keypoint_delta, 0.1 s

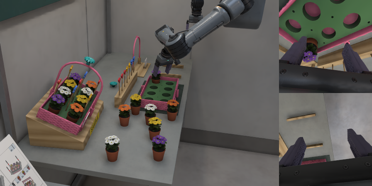R 407 552 2155, 0 100 0, 98 0 -20, 93. L 148 684 1706, -17 96 24, -84 -1 -55, 80. Base. Camera 834, 1 43 90, 100 -3 0

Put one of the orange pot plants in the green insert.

R500500500500500500500500500 L507501451503504484514504491 B500500500
